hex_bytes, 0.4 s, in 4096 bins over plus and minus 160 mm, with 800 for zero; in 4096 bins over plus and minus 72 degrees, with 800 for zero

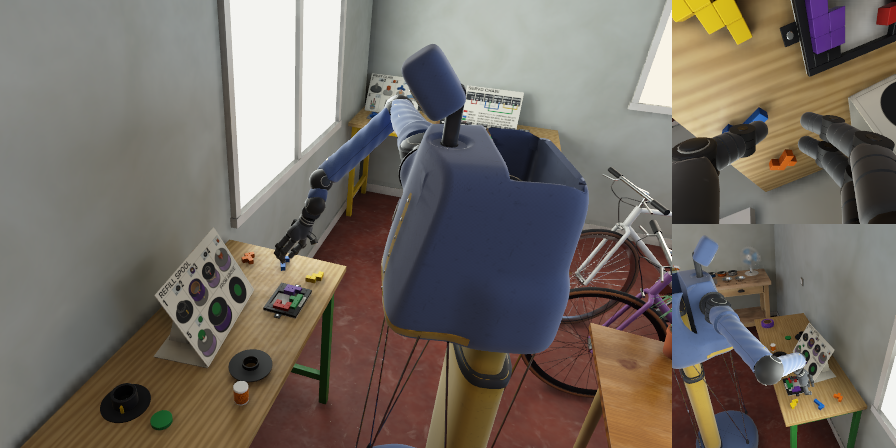R -143 1130 1680, -41 91 4, -62 -25 -74, 35, tips 0 -30 177, 15 28 178, -15 28 178. Base. Camera 1230, 2 50 86, 100 -5 0

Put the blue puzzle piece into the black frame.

60B6AE89B97990DAA6C3A800800800800800800800800800800800800
